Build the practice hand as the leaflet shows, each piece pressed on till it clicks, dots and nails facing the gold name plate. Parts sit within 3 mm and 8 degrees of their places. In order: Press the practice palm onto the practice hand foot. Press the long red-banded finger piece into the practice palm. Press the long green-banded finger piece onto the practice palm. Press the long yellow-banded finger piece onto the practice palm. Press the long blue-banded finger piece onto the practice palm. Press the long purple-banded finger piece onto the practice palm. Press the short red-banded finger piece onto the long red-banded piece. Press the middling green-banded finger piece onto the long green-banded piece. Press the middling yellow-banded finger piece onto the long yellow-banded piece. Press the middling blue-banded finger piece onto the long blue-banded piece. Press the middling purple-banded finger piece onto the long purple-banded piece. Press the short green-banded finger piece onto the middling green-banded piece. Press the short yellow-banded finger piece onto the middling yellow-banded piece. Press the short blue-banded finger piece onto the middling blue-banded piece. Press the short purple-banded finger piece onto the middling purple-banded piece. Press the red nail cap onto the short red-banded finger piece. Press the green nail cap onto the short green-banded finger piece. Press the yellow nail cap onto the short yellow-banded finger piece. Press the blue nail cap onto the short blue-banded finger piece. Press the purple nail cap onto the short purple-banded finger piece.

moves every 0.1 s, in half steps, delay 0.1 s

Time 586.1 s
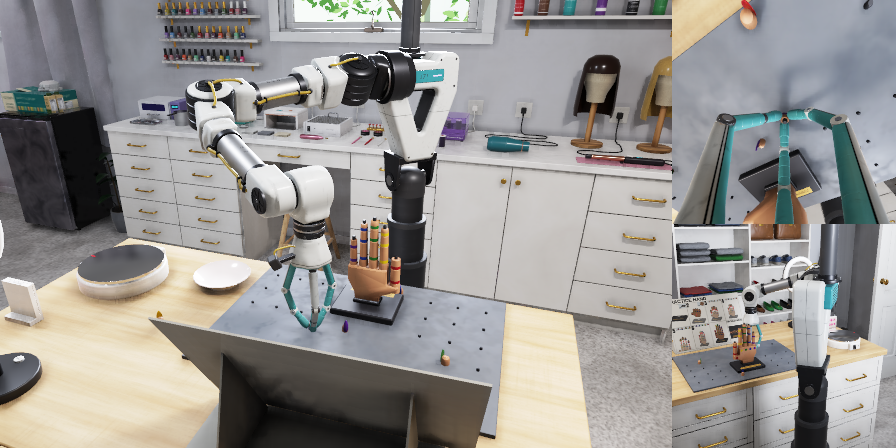C524 R485645462500600500481500598009t500490699i510506699m491506699e430547528

R501454503m510494496
hold
hold
hold
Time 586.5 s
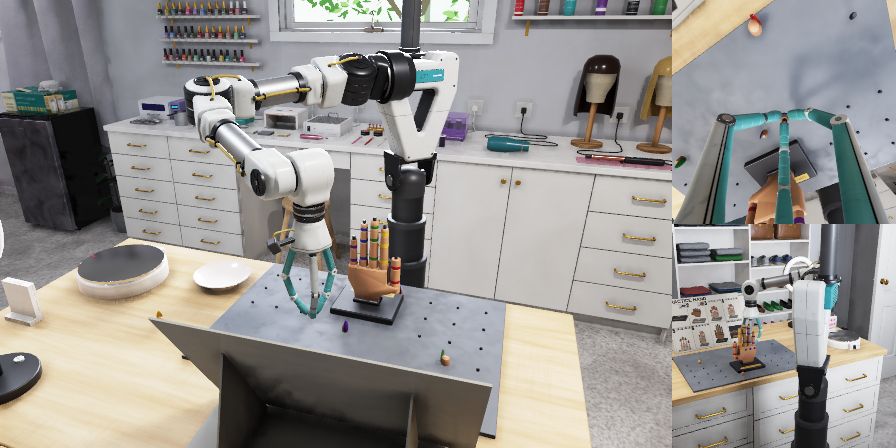C524 R485638462500600500481500598009t500490699i510506699m491506699e430546529

R501496503
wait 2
R503474504
R505448507
R510416511
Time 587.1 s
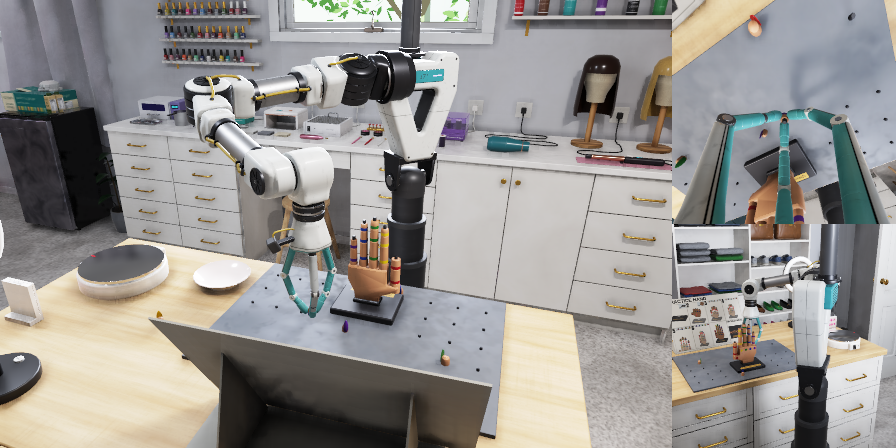C524 R485637462500600500481500598009t500490699i510506699m491506699e429545529

R516394521
R524382534
R535380543
R546386557
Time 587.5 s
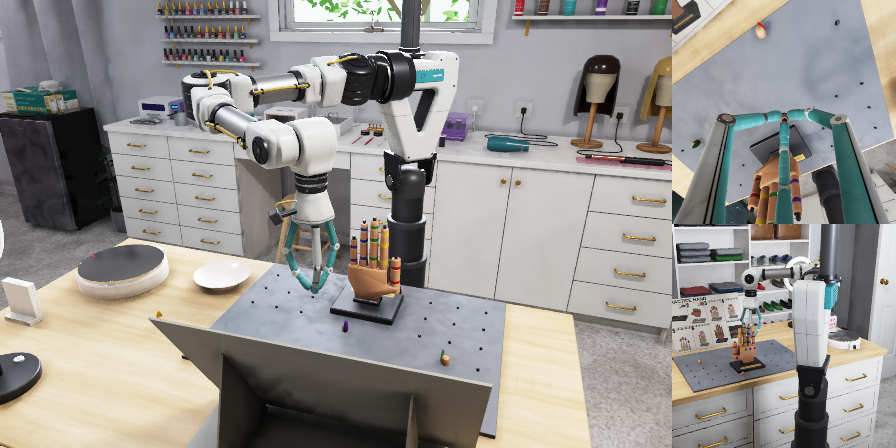C524 R488620465500600499482501598009t500490699i510506699m491506699e428542531

R553394565
R561406576
R567420583
R568448586
